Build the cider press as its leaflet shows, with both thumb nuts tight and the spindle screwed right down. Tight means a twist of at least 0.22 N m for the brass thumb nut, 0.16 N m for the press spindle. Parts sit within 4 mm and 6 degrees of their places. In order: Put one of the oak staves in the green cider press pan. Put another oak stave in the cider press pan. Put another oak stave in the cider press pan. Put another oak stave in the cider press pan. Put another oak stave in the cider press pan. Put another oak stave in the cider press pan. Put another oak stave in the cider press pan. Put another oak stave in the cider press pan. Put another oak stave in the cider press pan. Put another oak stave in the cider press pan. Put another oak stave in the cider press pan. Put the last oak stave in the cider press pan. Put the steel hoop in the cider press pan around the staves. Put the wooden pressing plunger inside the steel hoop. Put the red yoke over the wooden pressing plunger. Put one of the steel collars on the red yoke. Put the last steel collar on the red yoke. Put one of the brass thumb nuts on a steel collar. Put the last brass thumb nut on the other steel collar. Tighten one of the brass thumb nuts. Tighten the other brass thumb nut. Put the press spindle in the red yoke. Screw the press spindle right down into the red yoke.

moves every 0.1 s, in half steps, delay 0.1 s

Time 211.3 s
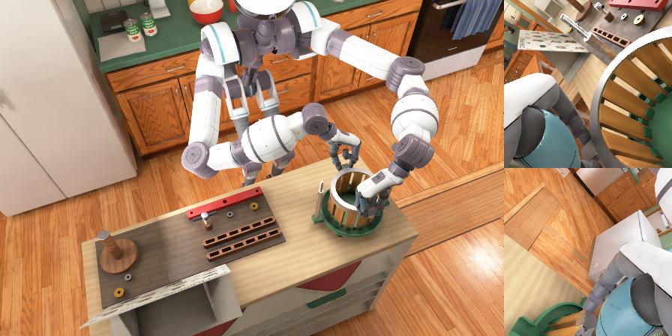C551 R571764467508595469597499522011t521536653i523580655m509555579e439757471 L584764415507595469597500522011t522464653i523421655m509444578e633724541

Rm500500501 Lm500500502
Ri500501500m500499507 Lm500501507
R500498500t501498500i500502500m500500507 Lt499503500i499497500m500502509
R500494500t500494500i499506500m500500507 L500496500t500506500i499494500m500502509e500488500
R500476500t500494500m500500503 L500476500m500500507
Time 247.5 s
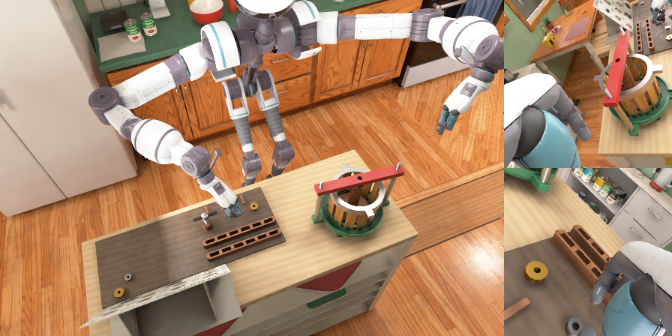C551 R461797441499600500569500428020t524530633i525586635m509554593e346731521 L648722471500600500565500576023t522472653i522412655m509446592e661704593

R500538500e503500495
R502542499
R504532501499500498500
R502526501
R501522502t500502500i500499500
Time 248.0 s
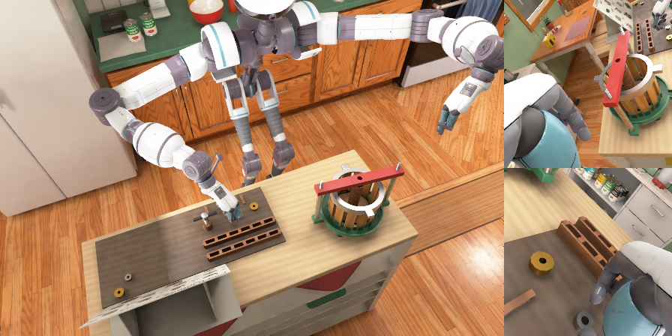C551 R461804441500600500569500428020t524530633i525586635m509554593e347731520 L648722471500600500565500576023t522472653i522412655m509446592e661705593

R500516500t500501500
R499508498t500503499i500497499m500500497
R499504498t500501500i500498500m500500501
Rm500499500
Rm500500502
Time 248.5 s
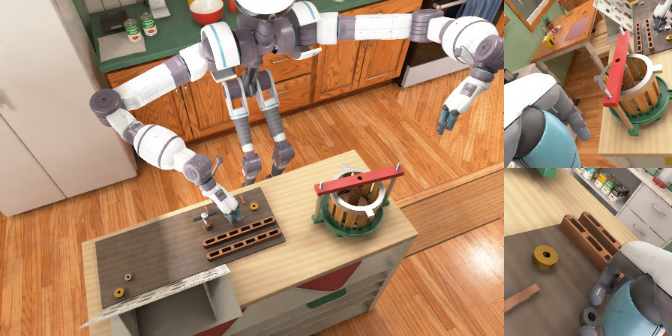C551 R461808441500600500569500428016t524532633i526584634m509554591e347732520 L648722471500600500565500576023t522472653i522412655m509446592e661705593

Rt500503500i500496500
Rt500504500
Rt500504500i501495500
Rt500503500i501496501
Rt500502500i501496501
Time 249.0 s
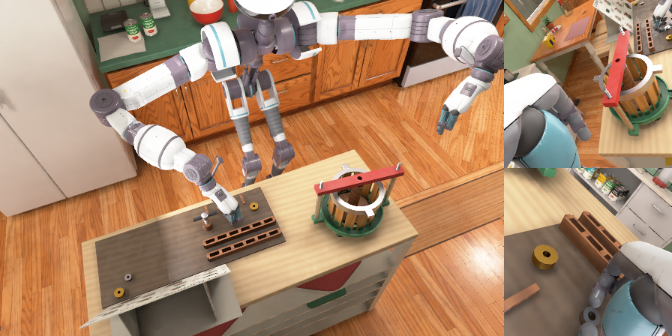C551 R461808441500600500569500428010t524536633i526579635m509554593e347732520 L648722471500600500565500576023t522472653i522412655m509446592e661705593

Rt500502500i500495500
Rt500499499i500499499m500500499
Rt500501498i500498498m500500496
hold
Rt501504499i501496499m500500496
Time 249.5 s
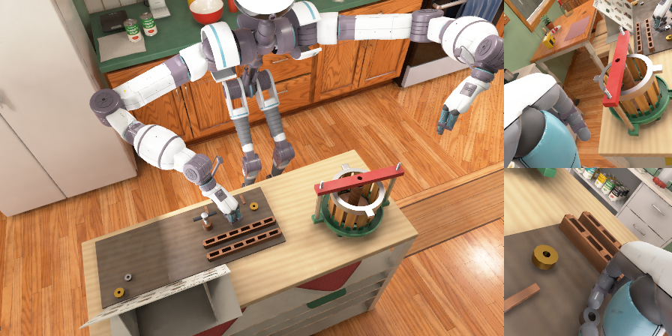C551 R461808441500600500569500428009t524536633i527577635m509554591e347732520 L648722471500600500565500576023t522472653i522412655m509446592e661705593

Rm500500496
Rm500500496
Rt500504499i500496498m500500496
Rm500500496
R500498500i500496499m500500496
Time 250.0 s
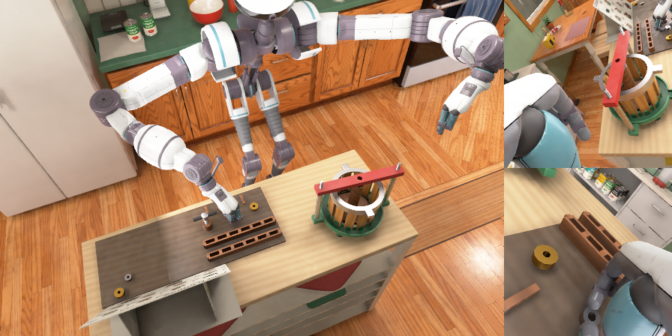C551 R461808441500600500569500428008t524537633i527575635m509555585e347732520 L648722471500600500565500576023t522472653i522412655m509446592e661705593

R500492500m500500496
R500486500
R499480498t501505499i501496498m500501497
R499474498
R502454499500502500500
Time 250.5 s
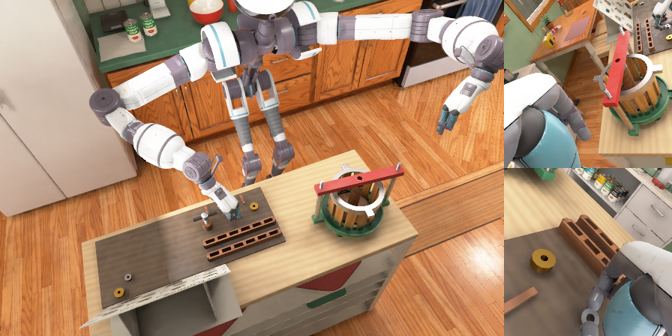C551 R461805441500600500569500428007t524538633i527575635m509555579e347732520 L648722471500600500565500576023t522472653i522412655m509446592e661705593

R505432503500504500500
R514402504500506500500
R524384505500506500500
R543374506501506502500
R560378512502508501500
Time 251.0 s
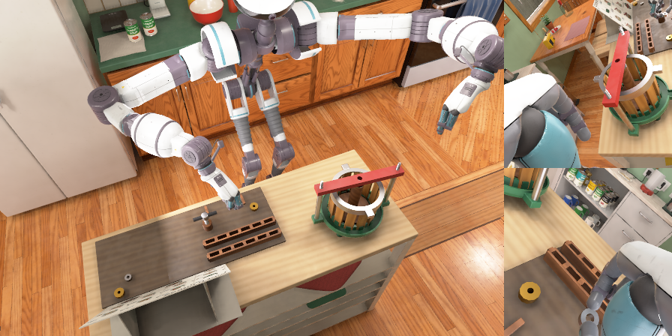C551 R464783442500600499566499425007t524538633i527575635m509556579e347729520 L648722471500600500565500576023t522472653i522412655m509446592e661705593

R580390516502508501500e552500430
R598406521500508500500
R614426525500508500500
R622444526500508500500
R630456524501506502500e612508398
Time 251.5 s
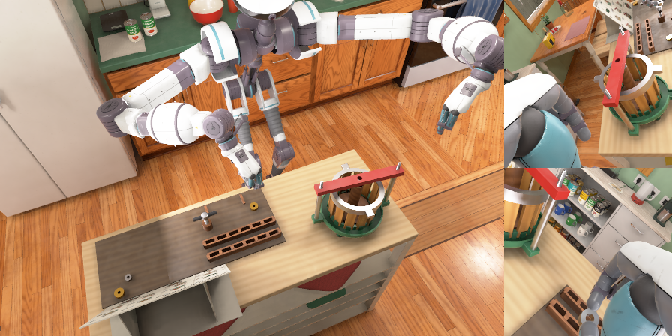C551 R487759446500600500560500420007t524538633i527575635m509556579e360730503 L648722471500600500565500576023t522472653i522412655m509446592e661704593

R632462524501506502500e626500403
R632468524500506500500e626498413
R629472527498508501500e631496422
R628476523498506501500e632492430
R632470515498506501500e642486437
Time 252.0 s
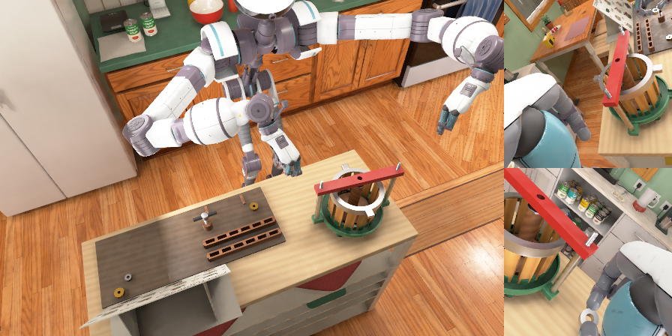C551 R520751452500600500555500417007t524538633i527575635m509556579e390731480 L648722471500600500565500576023t522472653i522412655m509446592e661704593

R635470506500506500500e647484446
R638472501500506500500e643480456
R638472495498506499500e642476466
R638470495498508499500e645474476
R638466493498508499500e646470486
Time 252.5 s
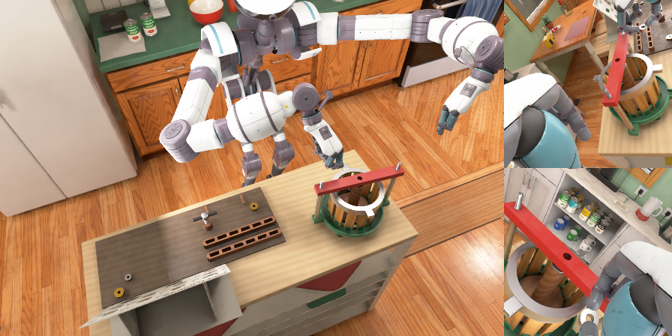C551 R554744453499600500551501414007t524538633i527575635m509556579e427726467 L648722471500600500565500576023t522472653i522412655m509446592e661705593

R636468493498506499500e643468496
R635470490498506499500e635468504
R634470488498506499500e631468512
R634468488499506498500e631466520
R630470489498506499500e627466527
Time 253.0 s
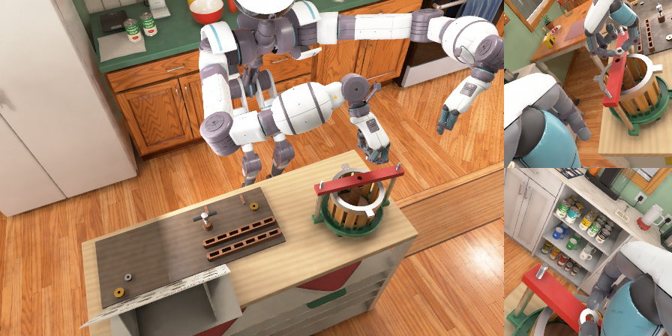C551 R588736450499600501546501411007t524538633i527575635m509556579e462718466 L648722471500600500565500576023t522472653i522412655m509446592e661704593

R611484488497506497500e604476528
R583504490497506497500
R546532493
R521546494498502499500
R505538494
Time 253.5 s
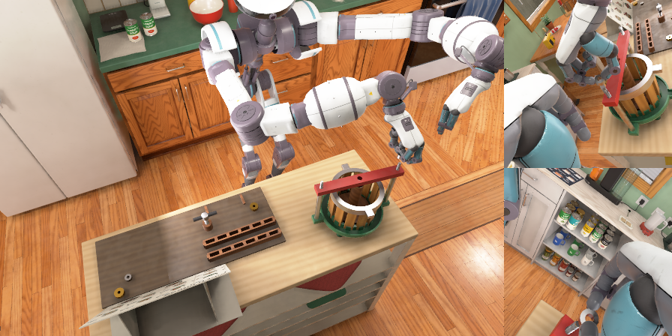C551 R610736449499600500542501409007t524538633i527575635m509556579e487713472 L648722471500600500565500576023t522472653i522412655m509446592e661704593

hold
hold
hold
hold
R499498498503500497500
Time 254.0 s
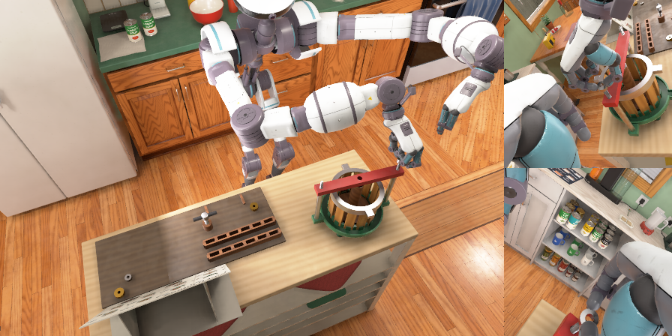C551 R610739448500600500541500409007t524538633i527575635m509556579e487716472 L648722471500600500565500576023t522472653i522412655m509446592e661704593

R498496499507502496500
R497494497512502497500
R499496498515502495500
R502498499519502492500
R500500500521502492500
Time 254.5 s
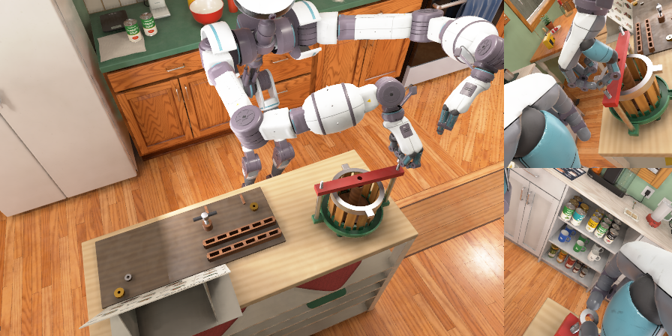C551 R610738448503600508540506409007t524538633i527575635m509556579e487717472 L648722471500600500565500576023t522472653i522412655m509446592e661704593

R497500497521502492500
R497500497521500492500
R499502496519500492500
R499502498517502495500e498506499
R500500500513502496500
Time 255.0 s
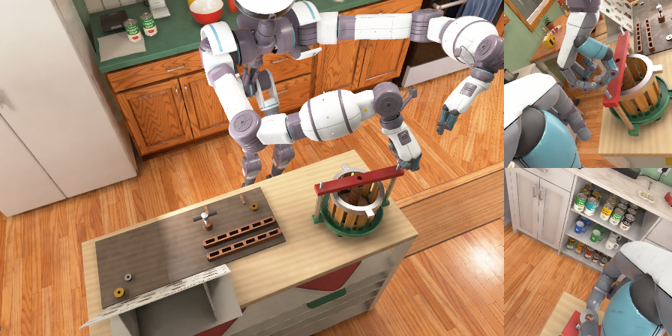C551 R610739448510596525540519411007t524538633i527575635m509556579e486722471 L648722471500600500565500576023t522472653i522412655m509446592e661704593

hold
R499500498503500497500
hold
hold
hold
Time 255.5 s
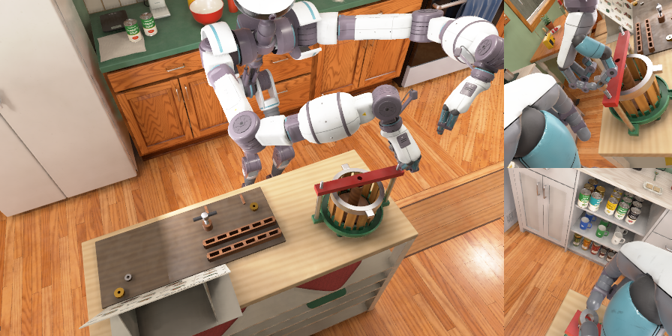C551 R610738448512595530540523411007t524538633i527575635m509556579e485722471 L648722471500600500565500576023t522472653i522412655m509446592e661705593

hold
R501502502
R500504500501500502500
R500506500
R499506498
R502506499
R501504498
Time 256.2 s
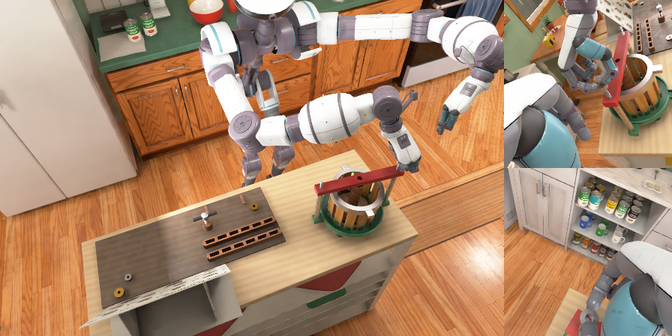C551 R610739448511595530540523411007t524538633i527575635m509556579e485723471 L648722471500600500565500576023t522472653i522412655m509446592e661705593

R500506500
R498506501
R498508501
R500510500
R500514500
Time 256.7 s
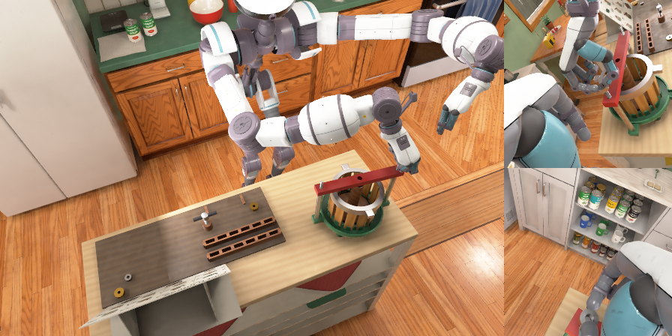C551 R610741448511595530540523411007t524538633i527575635m509556579e485724471 L648722471500600500565500576023t522472653i522412655m509446592e661705593

R502518499
R502518499
R502520501
R501518502
R501518502
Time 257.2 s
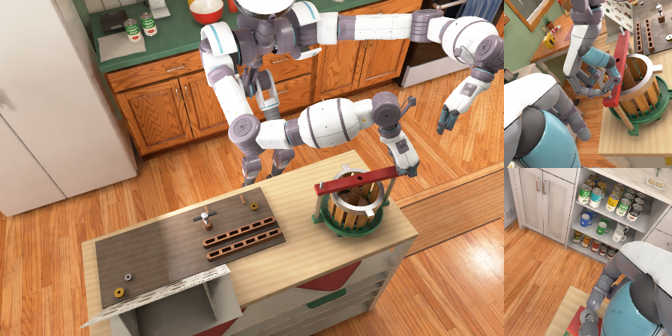C551 R610745448511595530540523411007t524538633i527575635m509556579e485726471 L648722471500600500565500576023t522472653i522412655m509446592e661705593

R500516500
R500512500
hold
hold
hold
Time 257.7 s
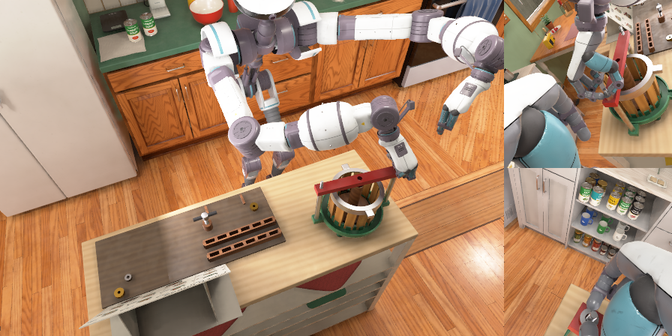C551 R610749448511595530540523411007t524538633i527575635m509556579e484729471 L648722471500600500565500576023t522472653i522412655m509446592e661705593

R500500500t501502499i500498499
Rt499500500i500499500
Rt500499500i500501500
Rt500499500
Rt500498500i500502500
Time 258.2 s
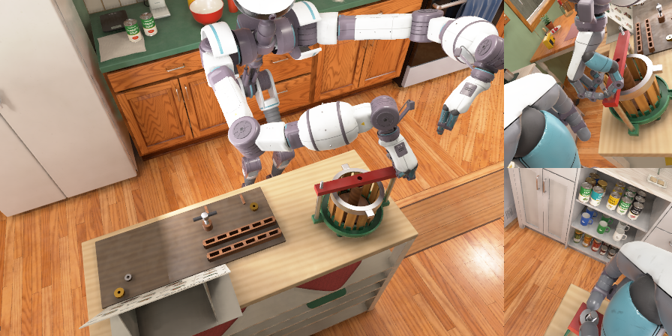C551 R610749448511595530540523411007t524537633i527575635m509556579e484729471 L648722471500600500565500576023t522472653i522412655m509446592e661705593

Rt500496500i499505500m500499505
Rt500494500i499508500m500500507
Rt500497500m500501509
Rm500500508
Rm500499506
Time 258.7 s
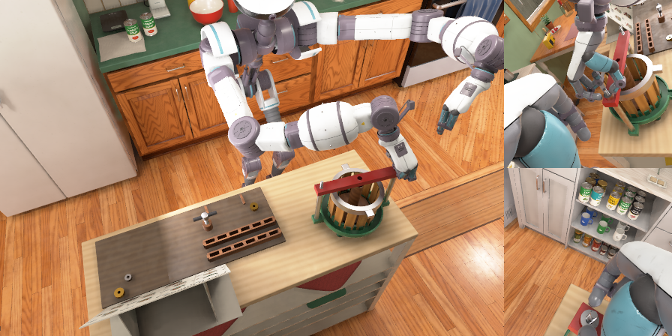C551 R610749448511595530540523411016t524532633i526583635m509555585e484729471 L648722471500600500565500576023t522472653i522412655m509446592e661705593

R500498500t500498500i499502500m500499505
R498494501
R499474502
R501442502i500501500e504460501
R496420499498498501500
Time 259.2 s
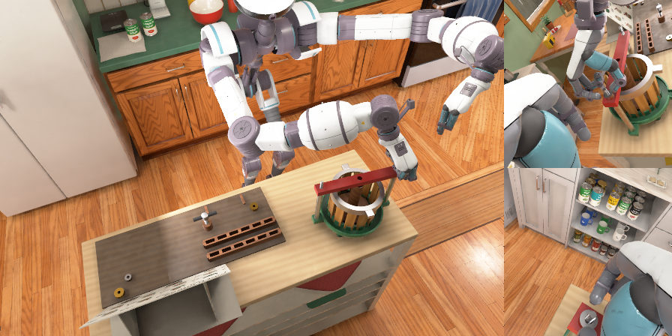C551 R610747448511595530540524411019t524531633i525586635m509555593e484728471 L648722471500600500565500576023t522472653i522412655m509446592e661705593

R486416494496496501500
R463442486498494501500
R432472474498494499500
R401504462496494499500
R380518454496492501500e388526475
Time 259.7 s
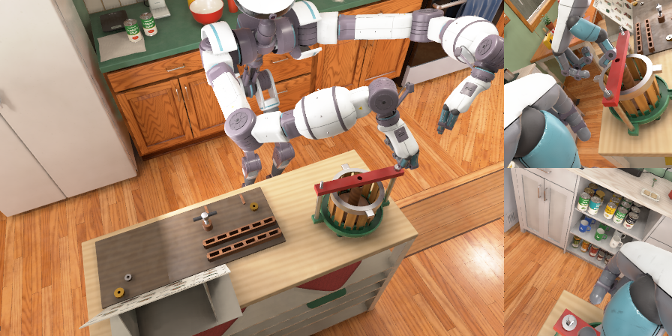C551 R603731446510595528543521412019t524531633i525586635m509555593e480719469 L648722472500600500565501576023t522472653i522412655m509446592e661705593

R370520455496490501500e379526479
R367514460498490501500e373522485
R367514466498492501500
R365518467496492501500
R365522467496490501500
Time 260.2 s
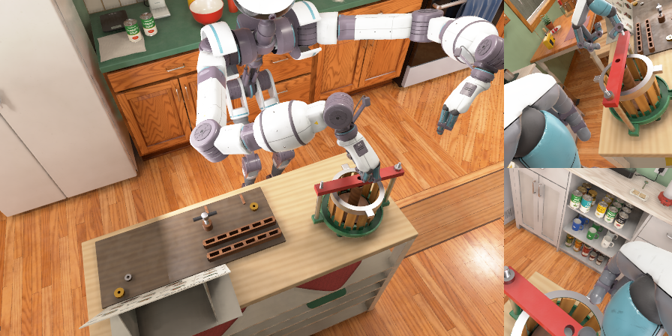C551 R572735436509596525549518415019t524531633i525586635m509555593e450726465 L648722471500600500565500576023t522472653i522412655m509446592e661705593

R366522464496490501500e381524512
R365522460498492501500e380518519
R365520459498492501500e384514524
R365518460498492501500e390516528
R370514463496490501500e395514533
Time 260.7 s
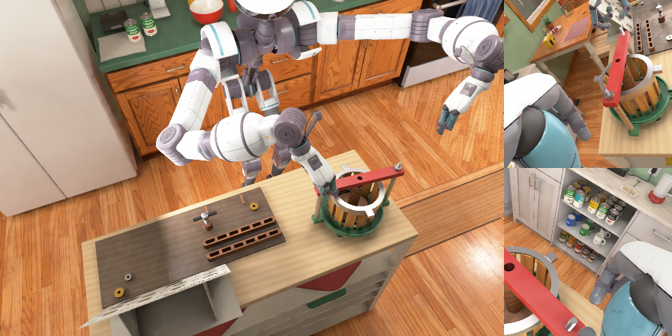C551 R538740427507597522555514418019t524531633i525586635m509555593e419732469 L648722471500600500565500576023t522472653i522412655m509446592e661704593

R370512461496492501500e400508536
R367516458496492501500e403506539
R364520457496492501500e406504542
R360520458496492501500
R360516458496492501500
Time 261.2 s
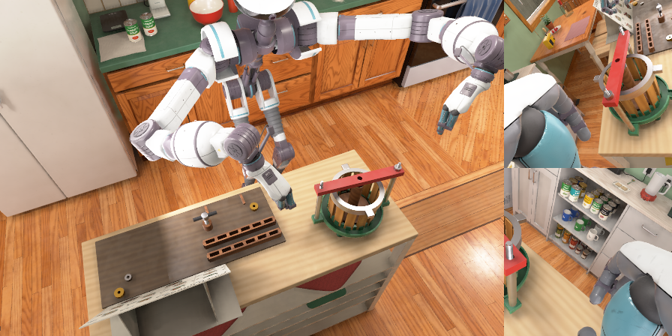C551 R504745417505598518561511422019t524531633i525586635m509555593e394735479 L648722471500600500565500576023t522472653i522412655m509446592e661705593

R364516457496490501500
R370514455496490501500e434496545
R371516459496492501500e440494543
R367516460496492501500e440490545
R365518460496492501500
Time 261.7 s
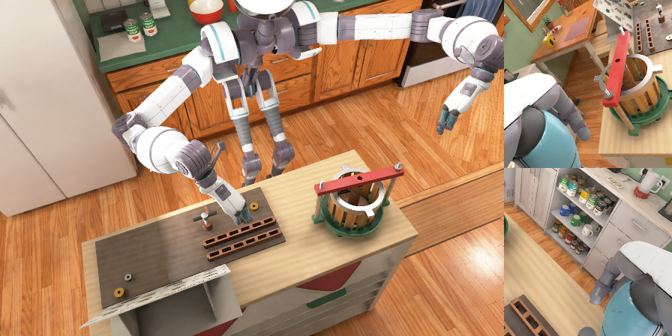C551 R470748406503599515567509427019t524531633i525586635m509555593e375735490 L648722471500600500565500576023t522472653i522412655m509446592e661704593

R365516459496492501500
R366518456496492501500
R364518457496492501500
R363514459496492501500e474490524
R364514463494492502500
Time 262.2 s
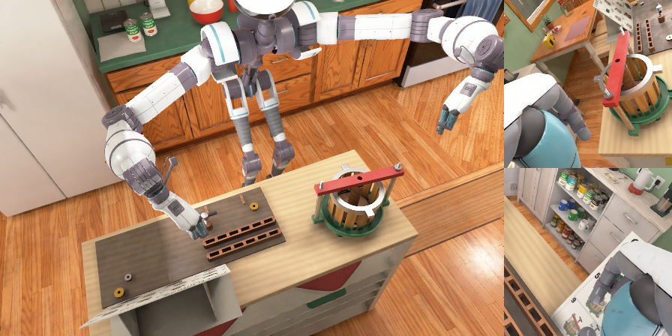C551 R436753396502599511573506432019t524531633i525586635m509555593e364734499 L648722471500600500565500576023t522472653i522412655m509446592e661705593

R363512465494492502500
R365518467494492502500
R367522466496492501500
R372536463494490502500e508498491
R380552460494490502500e518502482
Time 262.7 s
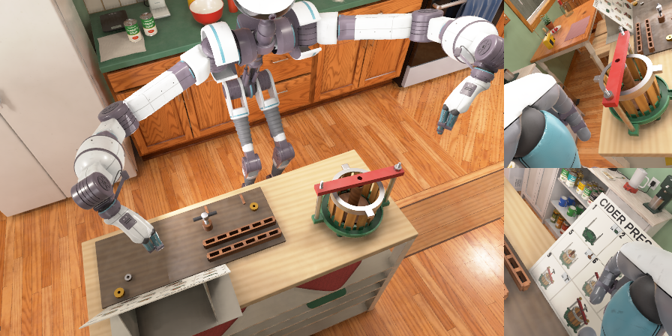C551 R402757387502600507577503437019t524531633i525586635m509555593e361733502 L648722471500600500565500576023t522472653i522412655m509446592e661705593

R396572464494490502500e523510479
R416594470495490504500e525518478
R437612477495490504500e524526482
R458626485495490504500e520536490
R473622493495492504500e514540492
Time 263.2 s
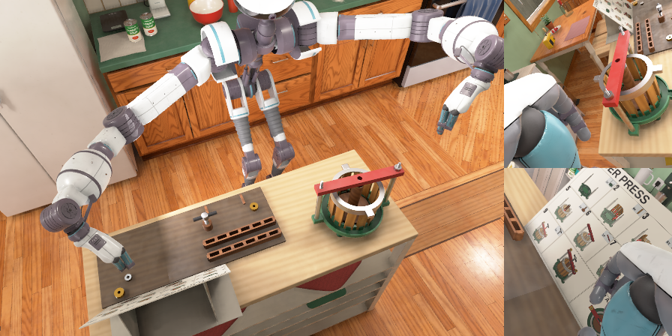C551 R377776379501600503583500444019t524531633i525586635m509555593e367736498 L648722471500600500565500576023t522472653i522412655m509446592e661704593

R489600497494494502500e508536498
R496564501496496501500
R501530502
hold
hold
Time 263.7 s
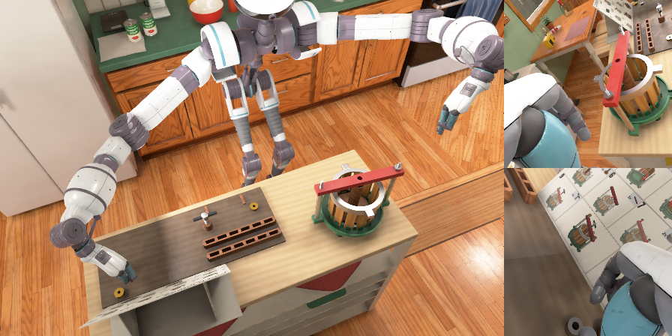C551 R373797378500600500586500448019t524531633i525586635m509555593e369743497 L648722471500600500565500576023t522472653i522412655m509446592e661705593

hold
R502520499
R502538501
R502544499
R501534498
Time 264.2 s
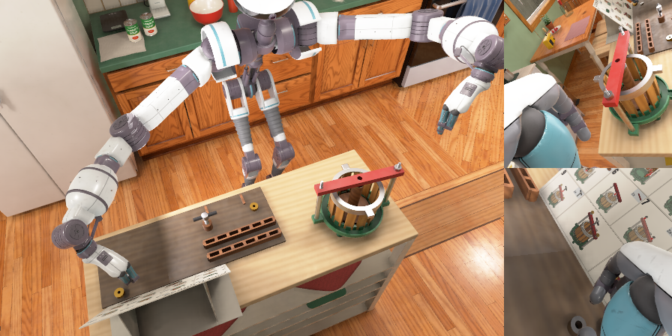C551 R374801378500600500586500448019t524531633i525586635m509555593e369745497 L648722471500600500565500576023t522472653i522412655m509446592e661705593

R501528498
R500524500t500502500i500498500
R498518501i500498499
R500512500t500504499i500496499m500500496
Rt500499500i500499500m499500500
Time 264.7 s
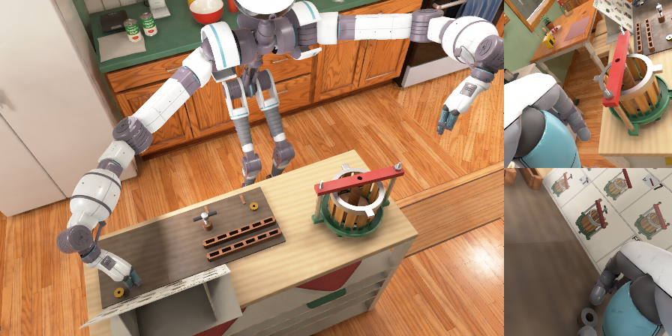C551 R374808378500600500586500448017t524532633i525585635m509555593e371747496 L648722471500600500565500576023t522472653i522412655m509446592e661705593

Rt500501500i500498500m500500499
Rt500499500m500500502
Rt500503500i500496500
Rt500504500i500496500
Ri500496500
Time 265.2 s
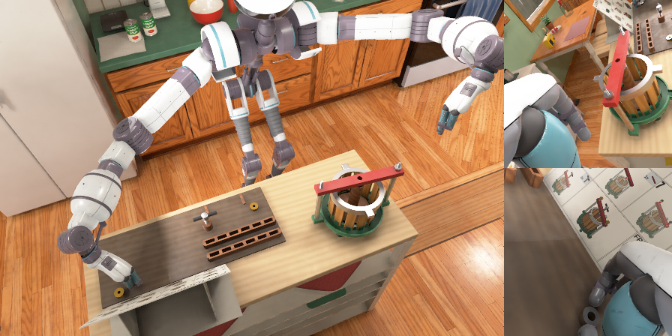C551 R374808378500600500586500448014t524534633i526581635m509554592e371748496 L648722471500600500565500576023t522472653i522412655m509446592e661705593

Rt500503500i501495500
Rt500502500
Rt500499500i500500501
Rt500500499i500499499
Rt500502498i500497498m500500496
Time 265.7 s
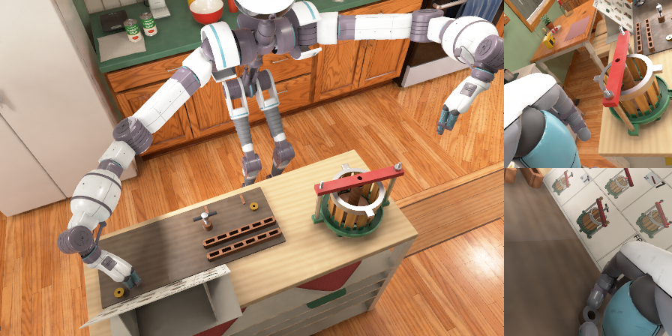C551 R374808378500600500586500448009t524536633i526577636m509555592e371748496 L648722471500600500565500576023t522472653i522412655m509446592e661705593

hold
Rt501504499i501496499
Rm500500496
Rm500500496
Rt500504499i500496499m500500496
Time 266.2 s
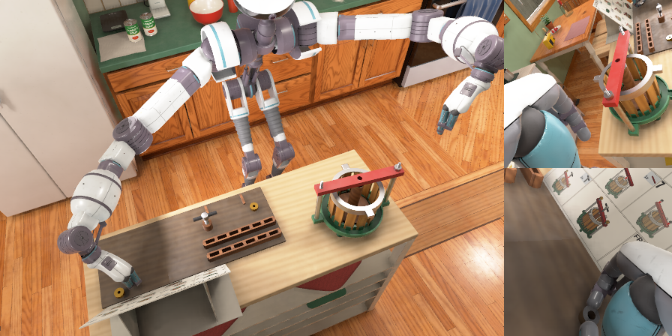C551 R374808378500600500586500448008t524537633i527576635m509555587e371748496 L648722471500600500565500576023t522472653i522412655m509446592e661705593

Rm500500496
Rm500500496
R500496500
R501488502m500500497
R499480502
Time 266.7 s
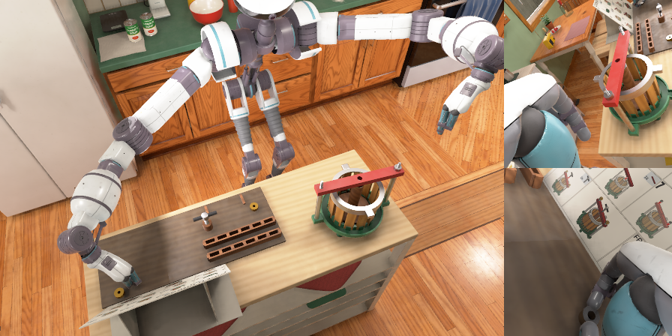C551 R374808378500600500586500448008t524537633i526576635m509555581e371748496 L648722471500600500565500576023t522472653i522412655m509446592e661705593

R499474502m500501498
R500460500500502500500
R504436501500506500500
R512406505500508500500e468466520
R521380508500510500500e464456521
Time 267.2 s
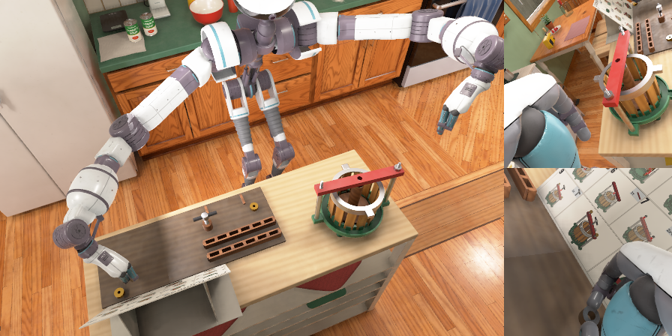C551 R374797378500600500584500446008t524537633i526576635m509556579e368745498 L648722471500600500565500576023t522472653i522412655m509446592e661705593

R537368514500512500500e462452526
R557370525500514500500
R582386532501514498500
R607404537501514498500
R623426537501512498500
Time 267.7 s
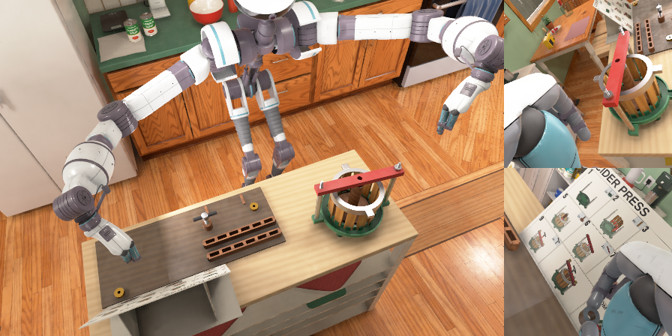C551 R388766384499600500578500437008t524537633i526575635m509556579e359735506 L648722471500600500565500576023t522472653i522412655m509446592e661705593

R630446537499512498500
R635460540499512498500e493492506
R636466545499510498500e498492501
R634466546499510498500e506494492
R634468544501510498500
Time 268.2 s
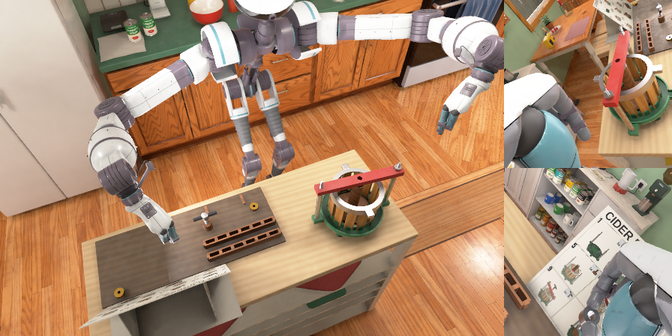C551 R421754394499600499571500429008t524537633i526575635m509556579e356732508 L648722471500600500565500576023t522472653i522412655m509446592e661705593

R637472539501510498500
R640478536501510498500
R638478536499510498500
R637478541500510500500e550504452
R636474543500510500500e558500448
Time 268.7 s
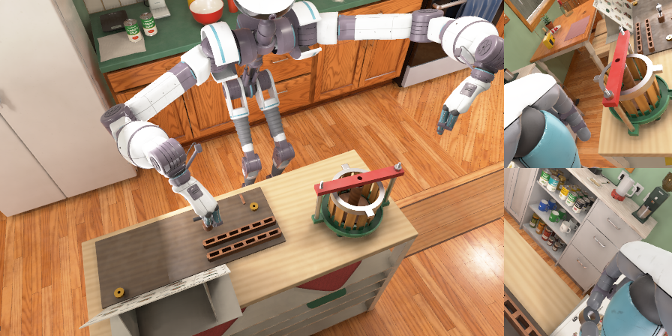C551 R456748404500600500564500423008t524537633i526575635m509556579e363734500 L648722471500600500565500576023t522472653i522412655m509446592e661705593

R637468541499510498500t502504499i501496498e568500442
R637468541499510498500e578502439
R635470541500510500500e584498440
R632472545500510500500e591494440
R632472545500510500500e596492443
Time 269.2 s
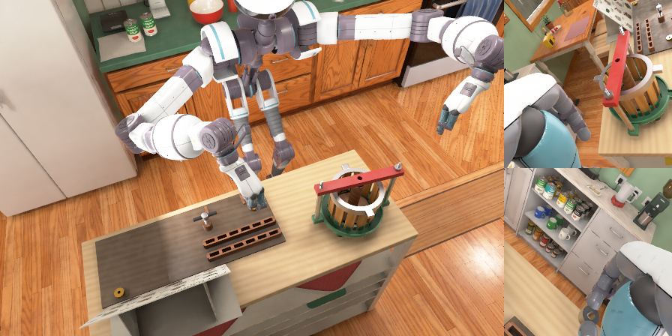C551 R490740414500600500556500417008t525537633i527575635m509556579e380734486 L648722471500600500565500576023t522472653i522412655m509446592e661704593

R633474546500510500500e604490444
R635476548500510500500e612490448
R637476547498512501500e617484451
R638474545498512501500e624478455
R626478538500510500500e615478464
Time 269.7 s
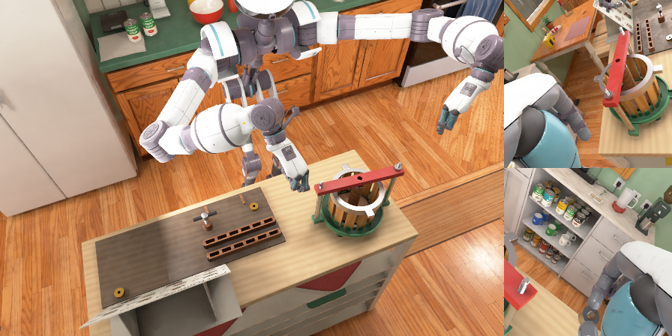C551 R524734425500600500548500412008t525537633i527575635m509556579e407732473 L648722471500600500565500576023t522472653i522412655m509446592e661704593

R603492532500508500500
R567520522500508500500
R535548513
R512550505499504498500
R501530502
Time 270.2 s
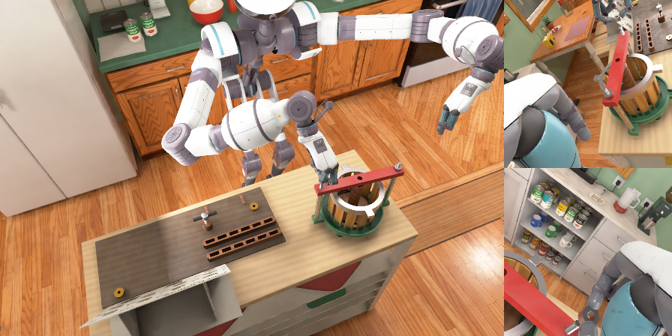C551 R543738431499600500542500409008t525537633i527575635m509556579e427730467 L648722471500600500565500576023t522472653i522412655m509446592e661705593

hold
hold
hold
hold
R501502498
